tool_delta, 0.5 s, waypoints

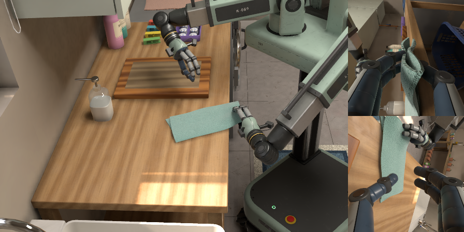R -11 915 1373, 42 56 -71, 28 -83 -49, 27, tips 0 -22 145, 12 21 146, -12 22 146. L 142 1028 1277, -27 5 96, 1 100 -5, 3, tips 0 13 147, 12 -7 148, -12 -8 147. Camera 1051, -6 62 78, 100 9 0

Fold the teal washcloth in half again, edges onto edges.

Rt500499500i500500501m500500500 L486464498507501490497t500486494i500511495m500510495
